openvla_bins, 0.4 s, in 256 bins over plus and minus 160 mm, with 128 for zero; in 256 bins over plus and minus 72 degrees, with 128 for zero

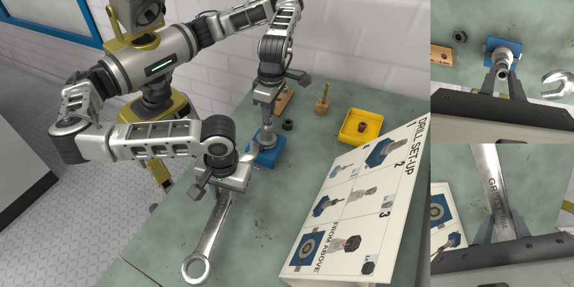R 24 126 644, 9 67 74, -92 -22 31, 37. L 154 -82 789, 9 67 74, -51 67 -54, 25. Base. Camera 713, -9 -67 -74

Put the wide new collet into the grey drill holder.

128 128 128 128 128 128 64 128 134 135 128 128 128 35 128 128 128
